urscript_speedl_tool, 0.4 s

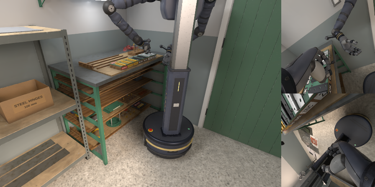R 243 418 1494, -14 -8 -99, -32 95 -3, 45, tips 15 17 124, 21 77 125, 4 77 125, -12 78 122, -27 80 109. L 78 350 1493, 26 93 25, -44 34 -83, 0, tips 18 -37 106, 19 -51 108, 7 -45 63, -10 -42 56, -22 -41 51. Base. Camera 1314, 1 46 89, 100 -1 0

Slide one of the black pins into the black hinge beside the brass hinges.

speedl(in_tool([0.000, 0.000, 0.000, 0.00, 0.00, 0.00]), a=5) # right
rq_move(135) # right
set_thumb([0.000, 0.000, 0.000]) # right
set_index([0.000, 0.000, 0.000]) # right
set_middle([0.000, 0.000, 0.000]) # right
set_ring([0.000, 0.000, 0.000]) # right
set_little([0.000, 0.000, 0.000]) # right
speedl(in_tool([0.111, 0.170, 0.055, -0.04, 0.13, 0.42]), a=5) # left
rq_move(255) # left
set_thumb([0.000, 0.000, 0.000]) # left
set_index([0.000, 0.000, 0.000]) # left
set_middle([0.000, 0.000, 0.000]) # left
set_ring([0.000, 0.000, 0.000]) # left
set_little([0.000, 0.000, 0.000]) # left
set_base([0.000, 0.000, 0.000])
